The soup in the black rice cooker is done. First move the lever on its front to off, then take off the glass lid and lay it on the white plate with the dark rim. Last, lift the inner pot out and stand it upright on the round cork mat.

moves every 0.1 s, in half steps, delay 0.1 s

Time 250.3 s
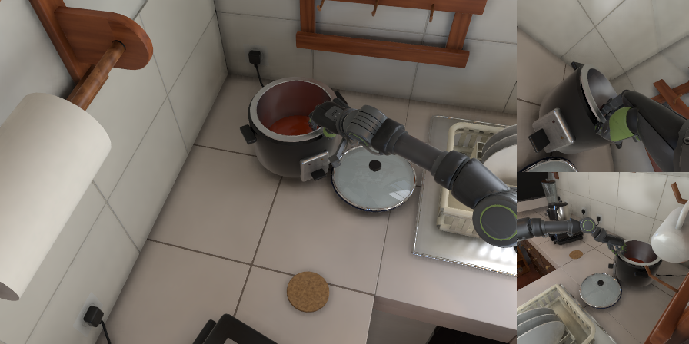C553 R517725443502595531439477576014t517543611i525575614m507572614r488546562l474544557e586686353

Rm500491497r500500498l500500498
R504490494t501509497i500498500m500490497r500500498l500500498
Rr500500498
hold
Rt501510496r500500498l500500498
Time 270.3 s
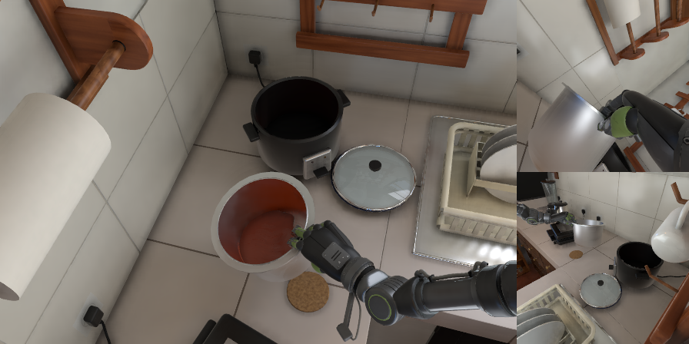C553 R499716355464574557441435547001t514548611i525566613m506565614r488548556l474546551e587645304

R555552445503498503500
R554548454e491506499
R547544465e490508520
R536534477e488508521
R527526486e487508506
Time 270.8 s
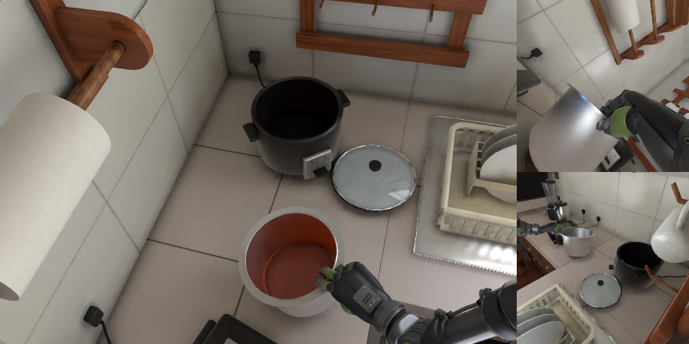C553 R512730343463574556441434547002t516548611i525568613m506564613r488548556l474546551e585646306

R523522488e487508498
R523522488503500501500e486510496
R524520490e486510496
R521518493t506530481m499481488e488510496
R511512496e492506496
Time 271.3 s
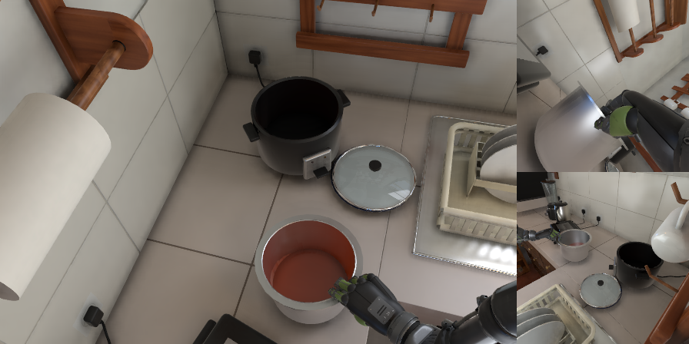C553 R517735341462574556441434546001t521548612i525568613m506562612r488548556l474546551e582648306

Re496502499
R502500499
hold
R502500499497500499500t502521488i499488497m498486492
Rt500506497i500496499m499496498
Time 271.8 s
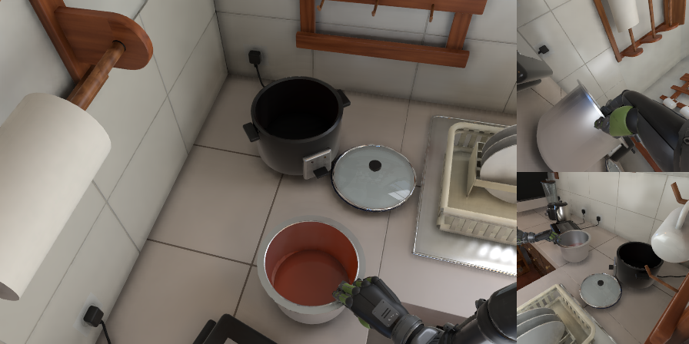C553 R519737341462573557441434546001t520548611i525568613m508562613r488548556l474546551e581649306

Rt500499500i500501500m500501500
R501502497t500499500i500501500m500501500
Rt500498500i500501500m500501500
Rt500497500i500502501m500501500
Rt499489501i500507501m500506500r500500501l500500501
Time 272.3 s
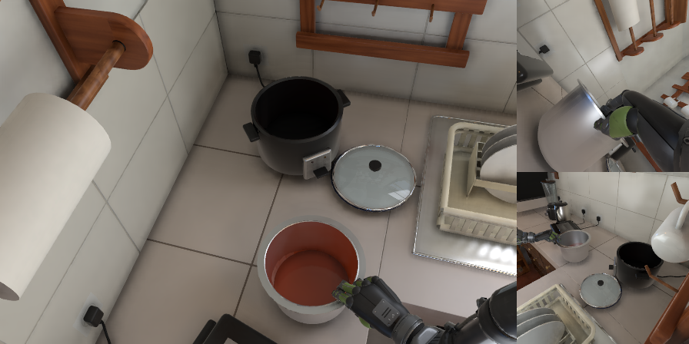C553 R519737341462574556441434547005t520546612i525570613m508565613r488548556l474546551e581649306

Rt498476501i500515500m500515501l500499503
Rt497474501i500522497m499519501r500498504
Rt497475501i500520497m499519501r500499503l500499504
Ri500511498m499511500r500498504
Ri500503499l500500502
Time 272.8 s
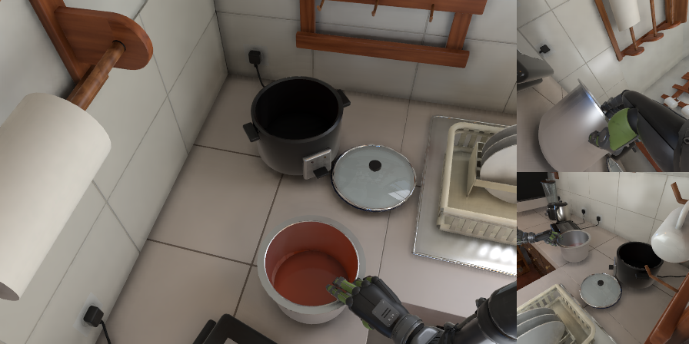C553 R519737341463574556441435547051t517520613i525591612m507584614r488546559l474545554e581649306

Ri500498501r500500504l500499503
Ri500497501
Rt500499500i500497501
Ri500496501
R501498497
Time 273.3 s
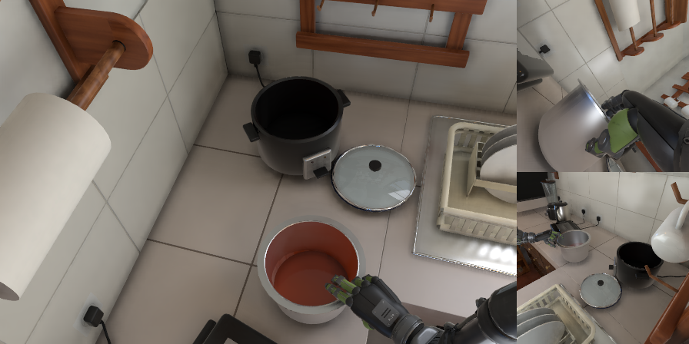C553 R519737341463574556441435547063t516511613i525592612m507589614r488546563l474543558e581649306

hold
R503498497
hold
R503496497
R509488490
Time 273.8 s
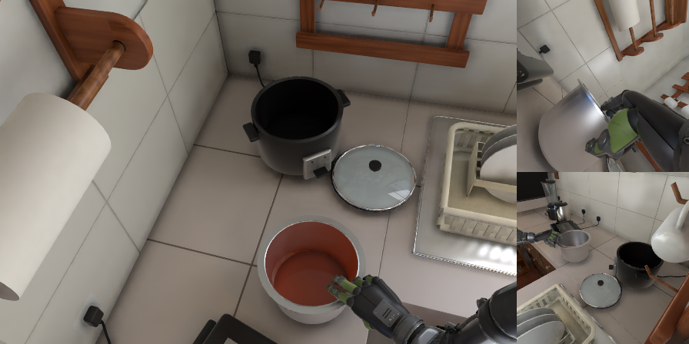C553 R519737341463574556441435547061t516511614i525589613m507589614r488546563l474543558e582649306

R516476486
R519464483
R519454483
R515438488
R510430492
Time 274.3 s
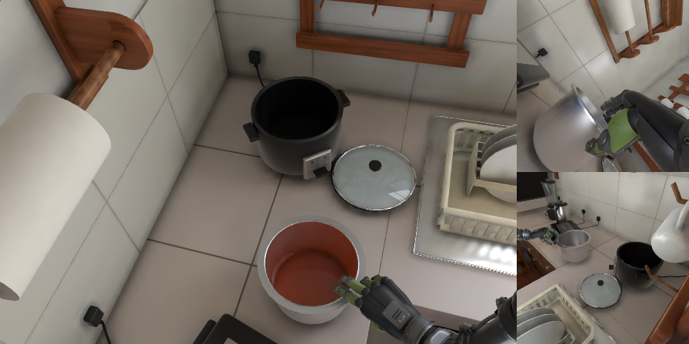C553 R523730338462574556441434547061t516511614i525589613m507589614r488546563l474543558e589644304

R504438494e562474515
R502458495e541486528
R499478498e520494523
hold
hold
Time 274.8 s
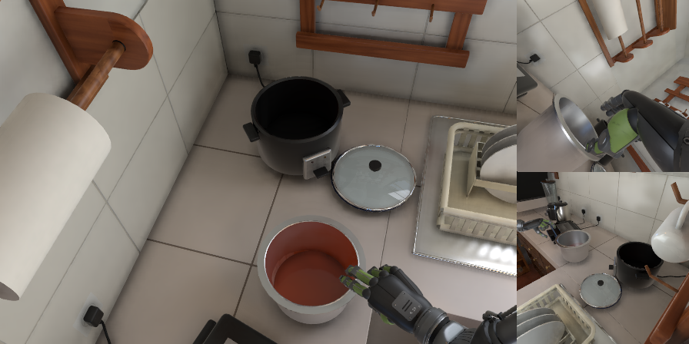C553 R524717337463574556441435547061t516511614i525589613m507589614r488546563l474543558e602637308

hold
hold
hold
R500500500
R500502500
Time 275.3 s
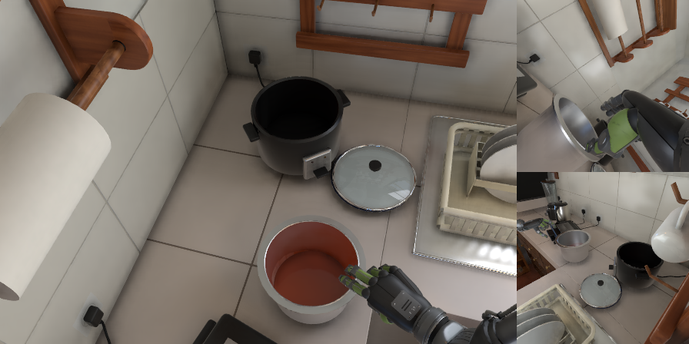C553 R524717337463574556441435547061t516511614i525589613m507589614r488546563l474543558e602638308

hold
hold
R501498502m500499500
R505498513t500504500i500495501m500495500
R506498530
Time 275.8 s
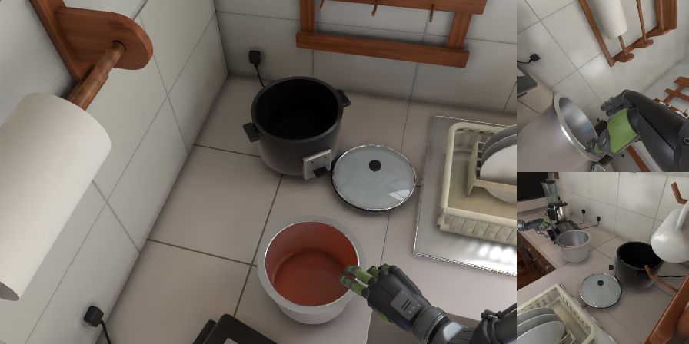C553 R524718337463574556441435547061t516511614i525589613m507589614r488546563l474543558e602638308

R511500556499502503500t500504500i500495501m500495500
R515500581497504503500t500504500i500495501m500495500
R519500597497504503500t500504500i500495500m500495500
R519500604498504505500t500504500i500495500m500495500
R520500607t500504500i500498500m500495500
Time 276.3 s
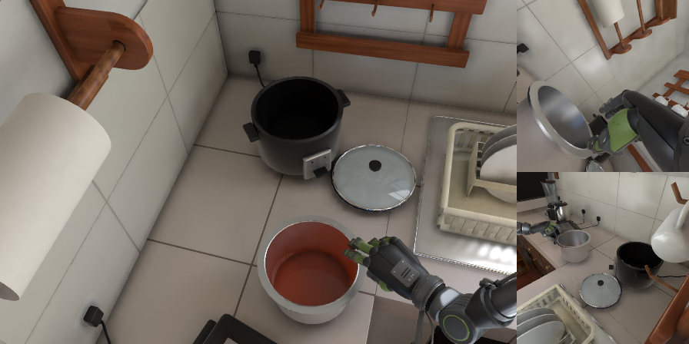C553 R528718357462574555443434549047t516517614i525580614m507581614r488546563l474543558e606638317

R520500607499504503500t500504500m500495500
R519498605497504503500t500505500m500495500
R519498605498504505500t500505500i500499500m500495500e511516543
R520500607499504504500t500505500m500495500e490514527
R520500607499504504500t500505500m500495500e473514514
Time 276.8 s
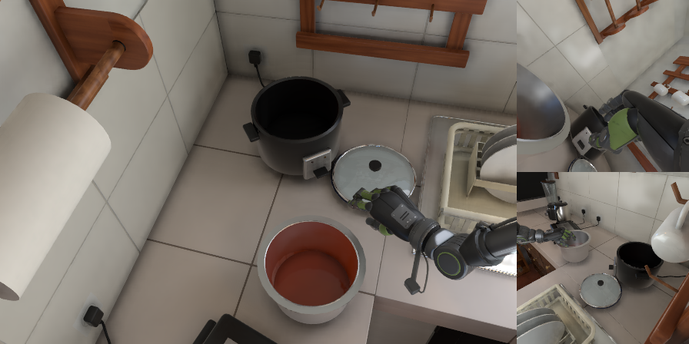C553 R532718383461575554446434552037t516523614i525578614m507574614r488546563l474543558e609641327

R518496606498504505500t500505500m500495500e464516512
R518496606498504505500t500505500m500495500e473520526
R519498605499504503500t500505500i500504500m500495500e495528546
R519498605499504503500t500505500m500495500
R519498605498504505500t500506500m500495500
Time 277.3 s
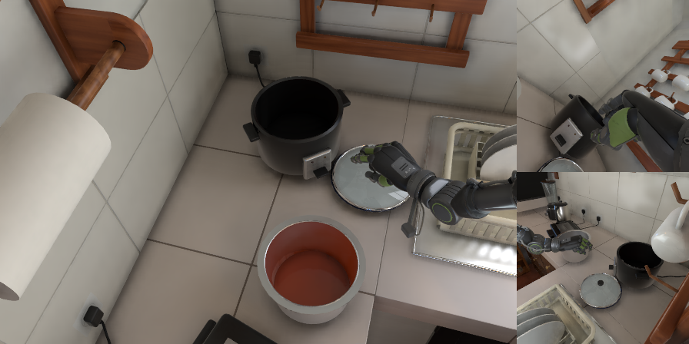C553 R538719414461575554450434556026t517531614i525580614m507566614r488546563l474543558e605648337

R519496605498504505500t500505500i500502500m500495500
R518498606499504504500t500506500m500495500
R514502601499504504500t500506500m500495500
R503524594499504504500t500507500m500494500
R491548579499502504500t500506500
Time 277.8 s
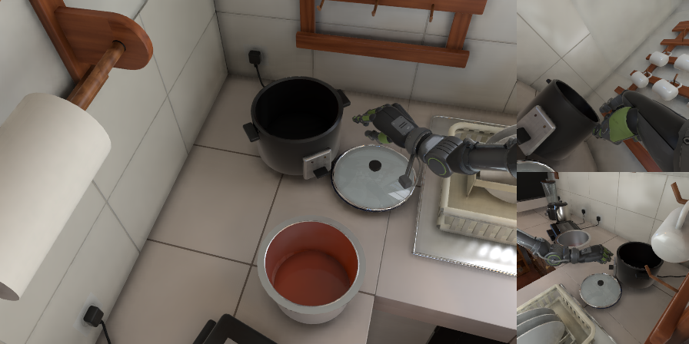C553 R543720443461575553454434559016t516538614i525583614m507558615r488546563l474543558e609662353

R478570552t500506499
R469578526501502504500t500506498i500498500m500498499
R469566509t501510497i500495500m500496498r500500499l500501499
R472544503t500502499m500499499r499500500l500501500
R474520505i500498500
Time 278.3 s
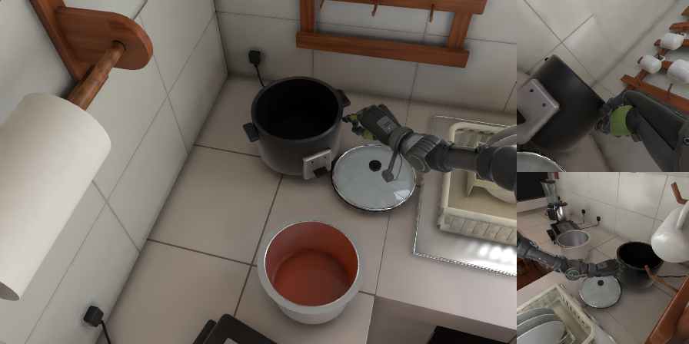C553 R538737453461575553455434560006t517545613i525580614m507555614r488546563l474544558e603679359

R472508505i501500500m500499500r500500501
R470502506m500499500
R470500506t500501500i501501500
R468498507
R468498505
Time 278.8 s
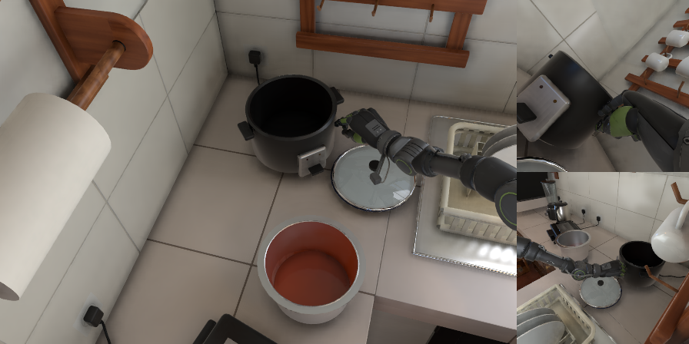C553 R532740456460574554456433560004t517545613i525574614m507555615r488546564l474544558e598687359

R470498504i501502501
R473498503i501502501
R484498501t500499500i501501500
R490498497i501499500
Ri501495499
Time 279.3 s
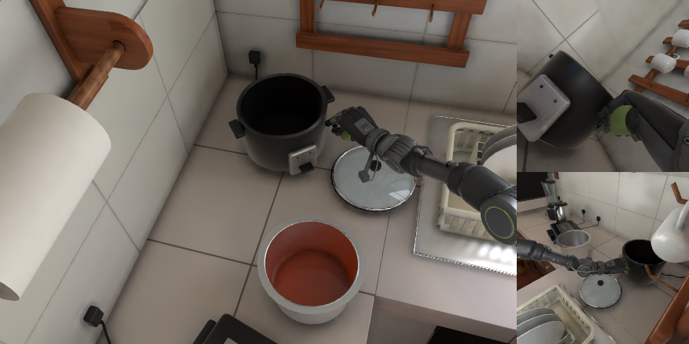C553 R526741458460574554456433560002t517545613i525570614m507555615r488546564l474544558e594694358

Ri501494499
Ri500495499
Rt499499500i500494499
Ri500495499
R504494494t500503499i500499500m500498499
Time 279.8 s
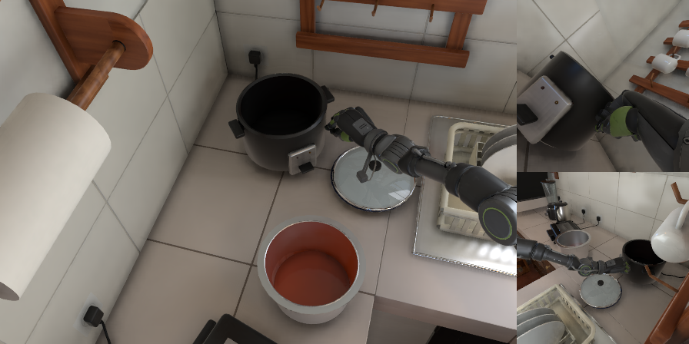C553 R525741458460574554456433559000t517543613i525558612m507555615r488546564l474544558e593695358

Rt501510497i499498499m499495498r500500498l500500499
Rt502516494i499495498m499492496l500500498
Rt501514495i499496499m499493497r500500498
Rt500503499i501500500m500498499r500500498l501500498
R509494495t500498501i501503501m500502500
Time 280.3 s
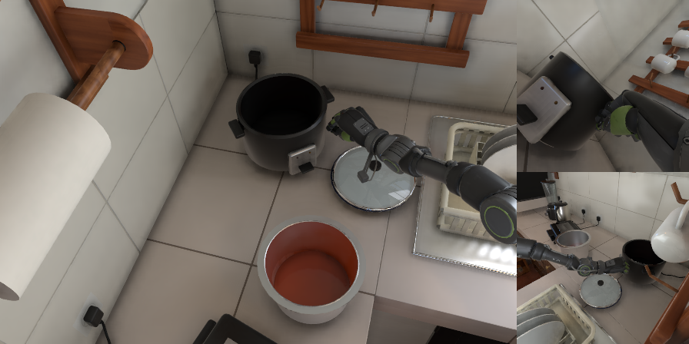C553 R525740457460574554456433559000t517547612i525557611m507554614r488546562l474544556e594693358

R520488491t499481504i502518503m501518504r500499500l501500500
R535476484t499465503i503533501m502538502r500500502l500500501
R545458478t500456500i501537498m500543499
R554438473t500467498i499527497l499500501
R560424473t500481497i498517496m498516497r500500501l499499502
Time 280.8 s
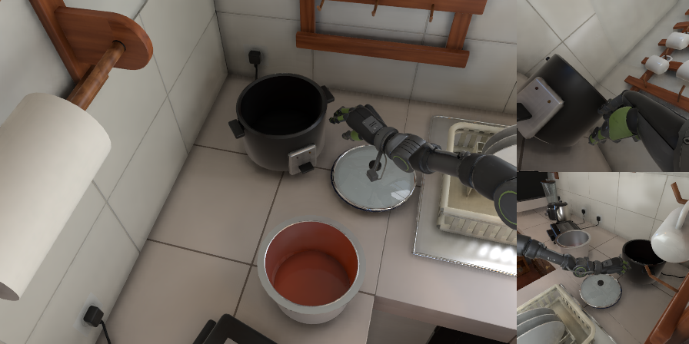C553 R533734455460574554456433559064t516511616i528589613m508592616r488546563l475544556e602678359

R560416473m499506499
R559416473l500500501
R552428478
R537448483
R520468491e516476486
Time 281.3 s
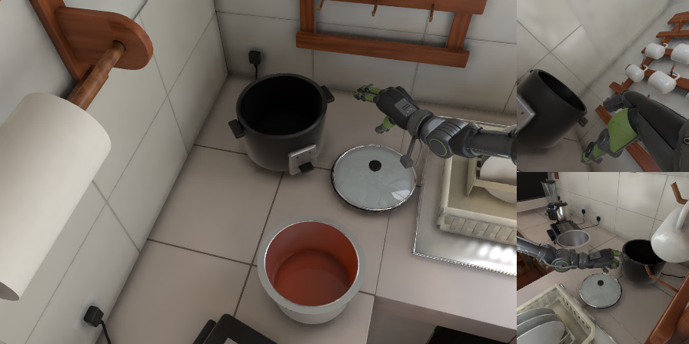C553 R547716449460574554456433559083t516498613i526600610m507602615r488546563l474544558e615663354

R507486495e502490493
hold
R499498498
hold
hold
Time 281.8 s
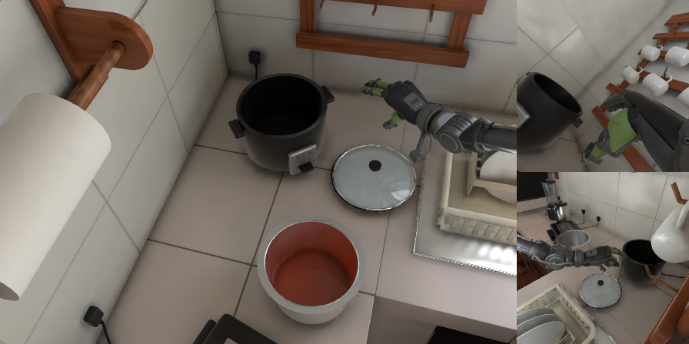C553 R549712448460574554456433559083t516498613i526600610m507602615r488546563l474544558e617659352

hold
hold
hold
hold
hold
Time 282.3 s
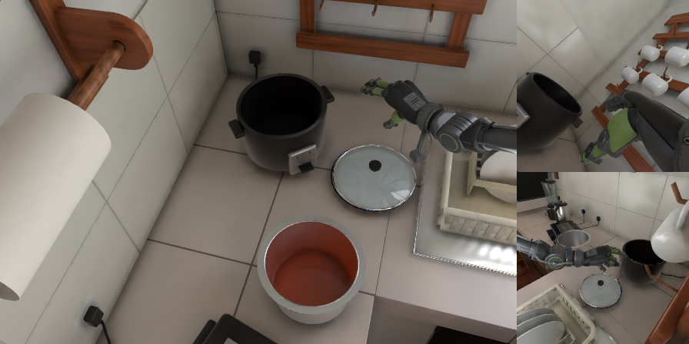C553 R549712448460574554456433559083t516498613i526600610m507602615r488546563l474544558e617659352

hold
hold
hold
hold
hold
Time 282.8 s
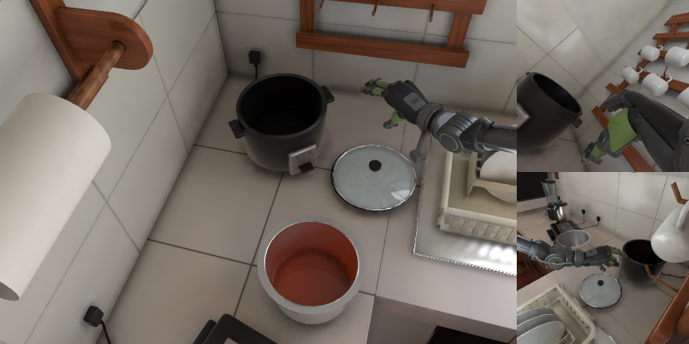C553 R549712448460574554456433559083t516498613i526600610m507602615r488546563l474544558e617659352

hold
hold
hold
hold
hold
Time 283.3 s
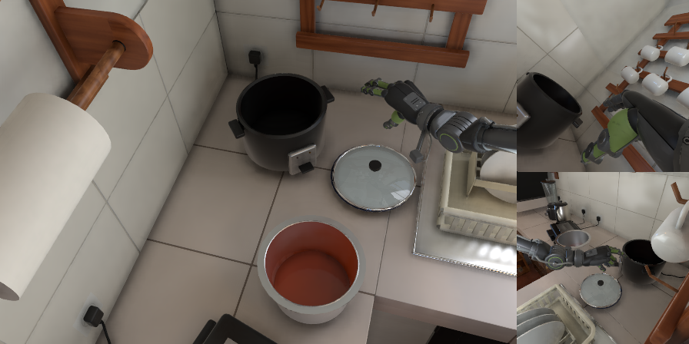C553 R549712448460574554456433559083t516498613i526600610m507602615r488546563l474544558e617659352

done
